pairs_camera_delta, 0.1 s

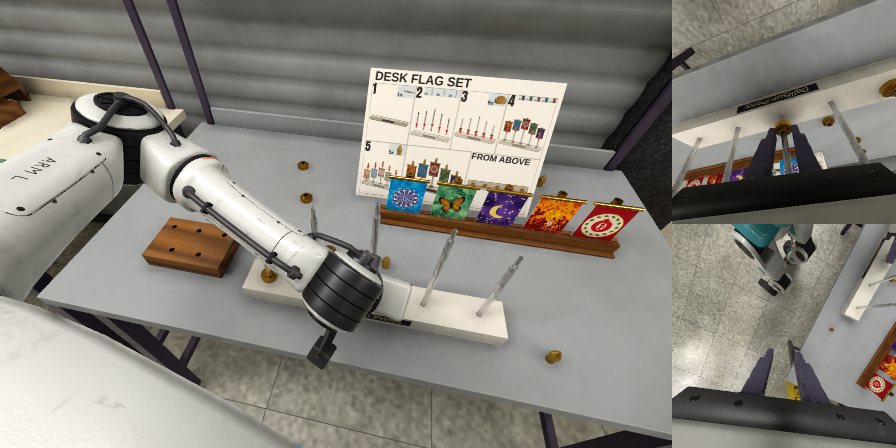R 425 165 148, 0 67 74, -8 -74 67, 38. L 62 103 552, 21 15 97, -93 -28 25, 29. Base. Head 25 48. Camera 559, 0 -67 -74

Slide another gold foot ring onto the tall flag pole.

L: position x=+0 y=+4 z=+4 rotation rx=-0.1 ry=+0.0 rz=+0.0 grip=-29 | base forward=+0 left=+0 turn_left=+0.0 | head pan=-0.1 tilt=-0.1
